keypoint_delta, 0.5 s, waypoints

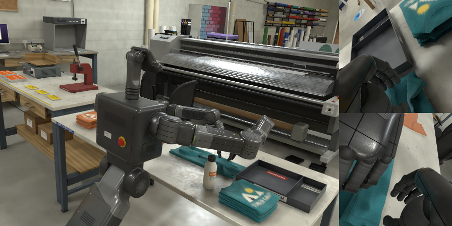R 430 684 1477, 0 100 1, -63 -1 78, 35, tips 15 22 124, 21 72 125, 4 72 125, -12 73 122, -27 75 109. L 328 685 1411, -1 100 0, -81 0 59, 35, tips 15 -21 124, 21 -72 125, 4 -72 125, -12 -73 122, -28 -75 109. Base. Camera 778, 2 31 95, 100 -6 0

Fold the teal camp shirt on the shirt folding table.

R496546496505500496497500502t500500500i500500500m500500500r500500500l500500500 L519544479505501499496500502t500500500m500501500l500500500 B500500500
